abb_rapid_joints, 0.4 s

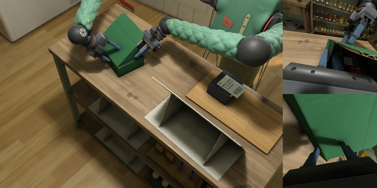R joints 118 45 -121 83 -30 101 -40, 770 -297 96, -58 39 -71, -73 15 67, 70. L joints 120 8 -109 118 44 -79 115, 692 -213 98, 88 -17 -44, -17 -98 4, 16. Torso joints 450. Camera 1406 545 1218, -41 -41 -81, -71 70 1
T_ROB_R: MoveAbsJ [117.8,44.9,-121.4,83.1,-29.5,100.8,-40.2], vmax, fine, tool0;
T_ROB_R: g_MoveTo 69.8;
T_ROB_L: MoveAbsJ [119.7,7.9,-109.3,118.1,44.3,-78.9,115.2], vmax, fine, tool0;
T_ROB_L: g_MoveTo 16.1;
Set_torso [450.2];

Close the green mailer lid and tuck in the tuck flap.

T_ROB_R: MoveAbsJ [117.8,45.0,-121.4,83.2,-29.6,100.8,-40.1], vmax, fine, tool0;
T_ROB_R: g_MoveTo 69.5;
T_ROB_L: MoveAbsJ [121.7,8.7,-107.2,122.2,46.8,-81.6,116.4], vmax, fine, tool0;
